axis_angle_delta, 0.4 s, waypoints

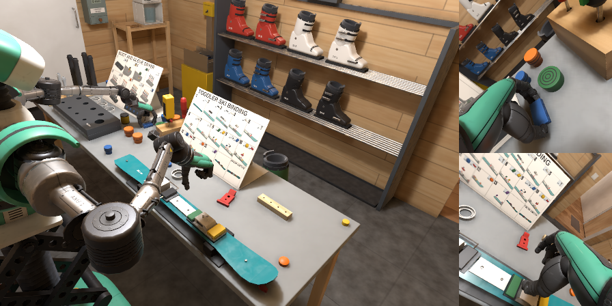R 432 -301 177, 2 1 -100, 100 1 2, 40, tips 15 9 124, 15 84 125, 6 44 74, -10 40 66, -22 39 60. L 688 380 15, 0 2 -100, -99 14 0, 47, tips 15 -15 124, 23 -77 125, 6 -77 125, -10 -40 60, -21 -40 55. Base. Camera -91 -910 817, 62 56 -55, 69 -72 5

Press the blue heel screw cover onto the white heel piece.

right position: 0.0 0.1 0.1; gripper: 4.0; thumb: -0.1 0.0 0.0; index: 0.0 0.1 0.0; middle: 0.0 0.0 -0.1; ring: 0.0 0.0 0.0; little: 0.0 0.0 0.0
left position: 0.0 0.0 2.2; gripper: 3.2; thumb: 0.1 -2.0 -0.4; index: -0.1 1.1 -0.2; middle: 0.0 1.0 -0.2; ring: 0.0 0.0 -0.2; little: 0.0 -0.1 -0.3
base: 0.0 0.0 0.0
